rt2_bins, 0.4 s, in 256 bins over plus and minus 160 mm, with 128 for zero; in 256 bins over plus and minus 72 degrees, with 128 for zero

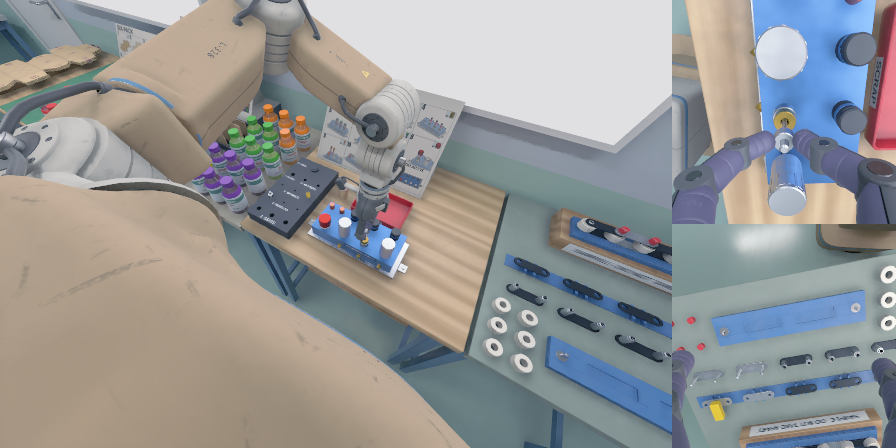R 452 -433 275, 0 0 -100, 0 100 0, 126, tips 0 -74 146, 0 74 147. L 355 224 79, 0 0 -100, 97 23 0, 12, tips 0 14 146, 0 -14 146. Base. Head 44 55. Camera 69 50 577, 41 40 -82, 70 -72 0

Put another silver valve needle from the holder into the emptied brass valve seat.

0 128 128 128 128 128 128 0 128 128 128 128 128 128 128 128 125 128 128 128 255 128 128 128 128 128 128 128 128 128 128 128
